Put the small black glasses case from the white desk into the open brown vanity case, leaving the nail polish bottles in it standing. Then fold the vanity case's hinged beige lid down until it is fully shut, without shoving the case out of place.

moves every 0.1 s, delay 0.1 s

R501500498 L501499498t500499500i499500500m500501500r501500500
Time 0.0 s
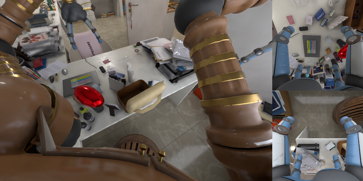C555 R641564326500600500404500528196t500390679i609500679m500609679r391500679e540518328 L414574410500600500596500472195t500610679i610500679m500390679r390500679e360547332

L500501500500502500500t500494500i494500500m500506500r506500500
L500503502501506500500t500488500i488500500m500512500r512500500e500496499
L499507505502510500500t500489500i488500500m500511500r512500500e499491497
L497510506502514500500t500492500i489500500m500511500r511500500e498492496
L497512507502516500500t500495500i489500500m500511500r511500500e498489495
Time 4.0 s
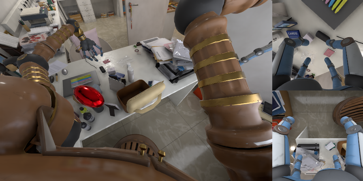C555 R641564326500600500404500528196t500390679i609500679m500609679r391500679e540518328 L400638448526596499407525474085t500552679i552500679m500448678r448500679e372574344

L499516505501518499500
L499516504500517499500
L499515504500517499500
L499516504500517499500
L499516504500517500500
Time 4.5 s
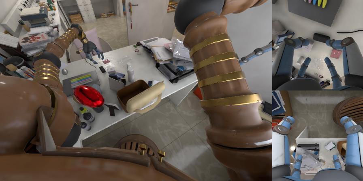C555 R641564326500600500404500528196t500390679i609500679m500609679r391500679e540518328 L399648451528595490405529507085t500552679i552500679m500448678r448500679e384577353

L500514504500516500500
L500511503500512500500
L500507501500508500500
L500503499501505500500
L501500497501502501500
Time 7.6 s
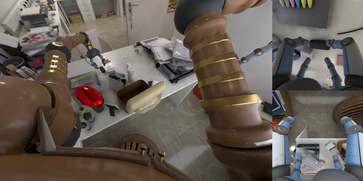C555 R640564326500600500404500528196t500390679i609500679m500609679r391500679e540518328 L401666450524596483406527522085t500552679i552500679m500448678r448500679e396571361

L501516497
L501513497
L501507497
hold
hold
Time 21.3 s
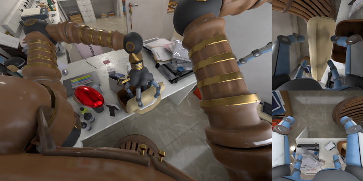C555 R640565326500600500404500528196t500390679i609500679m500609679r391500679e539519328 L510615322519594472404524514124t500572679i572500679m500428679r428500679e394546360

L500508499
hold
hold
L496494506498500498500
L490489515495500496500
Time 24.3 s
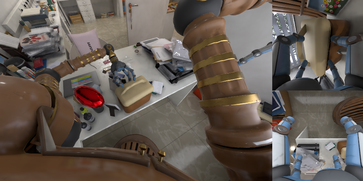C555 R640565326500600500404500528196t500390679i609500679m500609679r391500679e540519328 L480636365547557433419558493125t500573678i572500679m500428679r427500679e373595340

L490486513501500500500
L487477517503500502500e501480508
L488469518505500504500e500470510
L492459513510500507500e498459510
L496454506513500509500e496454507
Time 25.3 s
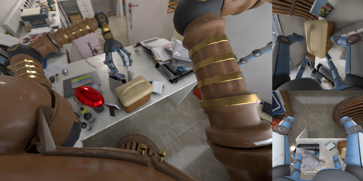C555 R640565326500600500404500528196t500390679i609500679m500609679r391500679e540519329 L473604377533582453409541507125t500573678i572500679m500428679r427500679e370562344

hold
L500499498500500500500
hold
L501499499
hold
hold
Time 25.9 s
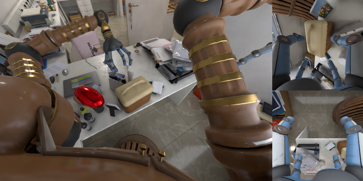C555 R640566326500600500404500528196t500390679i609500679m500609679r391500679e540519328 L472604377533582453409541507125t500573678i572500679m500428679r427500679e370561344

hold
hold
hold
hold
hold
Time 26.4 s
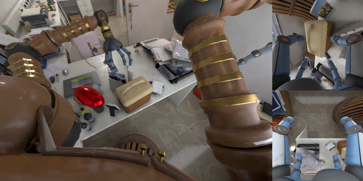C555 R640566326500600500404500528196t500390679i609500679m500609679r391500679e540519328 L472604377533582453409541507125t500573678i572500679m500428679r427500679e370561344

hold
hold
hold
hold
hold
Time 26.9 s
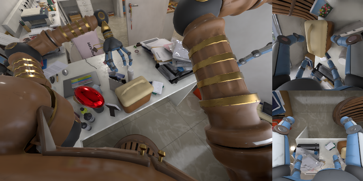C555 R640566326500600500404500528196t500390679i609500679m500609679r391500679e540519328 L472604377533582453409541507125t500573678i572500679m500428679r427500679e370561344

done
